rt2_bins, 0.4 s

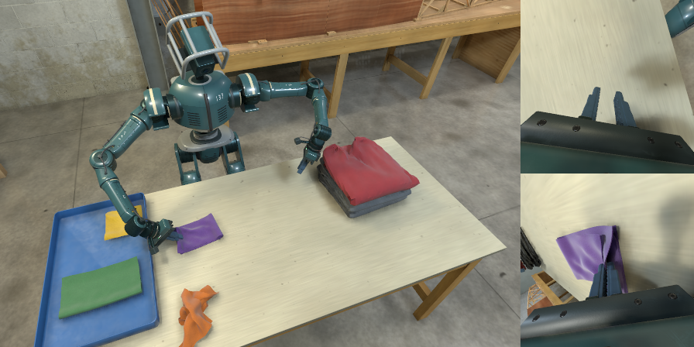R 505 -244 826, -7 64 -77, 8 -76 -64, 4. L 384 356 927, 0 -42 -91, -87 45 -21, 26. Base. Camera 1324 -170 1938, -67 24 -70, 33 94 0

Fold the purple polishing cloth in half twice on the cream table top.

0 128 131 131 128 128 128 203 128 128 128 128 128 128 195 128 128 128
